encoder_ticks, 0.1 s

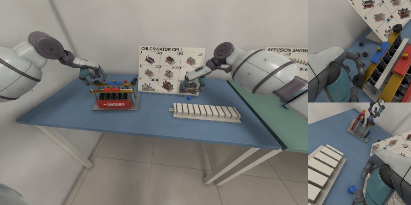R joints 117 24 -74 72 109 -79 -57, 834 15 56, 1 0 -100, -20 98 0, 19, tips 25 31 133, 25 86 135, 9 54 93. L joints 30 75 25 115 75 -78 14, 626 543 111, 0 0 -100, -100 9 0, 6, tips 9 -39 133, 42 -75 135, 9 -56 86. Torso joints 285. Camera 255 31 423, 71 28 -65, 37 -93 0
3380,2326,1212,2864,3284,1153,1398,19,25,31,133,25,86,135,9,54,93,2394,2896,2338,3359,2897,1158,2204,6,9,-39,133,42,-75,135,9,-56,86,285

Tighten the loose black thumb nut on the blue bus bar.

3380,2325,1212,2864,3284,1153,1398,19,25,31,133,25,86,135,9,55,92,2394,2896,2338,3359,2897,1157,2203,13,15,-34,133,36,-81,135,9,-56,87,285
